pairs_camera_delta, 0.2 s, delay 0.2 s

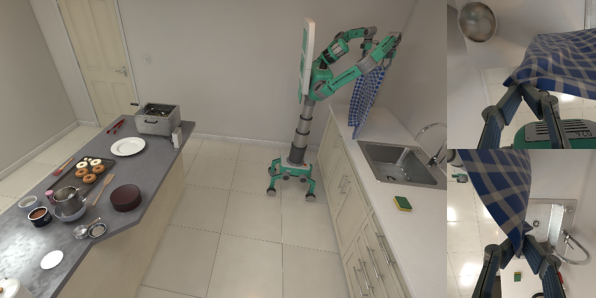R 1202 -596 1714, 10 83 55, 93 12 -35, 3. L 1232 -791 2014, 11 82 57, -8 58 -81, 3. Base. Camera 1107, 1 -81 -58

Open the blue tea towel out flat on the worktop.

R: position x=-77 y=-57 z=-23 rotation rx=-8.6 ry=-2.5 rz=-6.7 grip=-3 | L: position x=-47 y=-73 z=-13 rotation rx=+0.0 ry=+4.8 rz=+0.9 grip=-3 | base forward=+0 left=+0 turn_left=+0.0
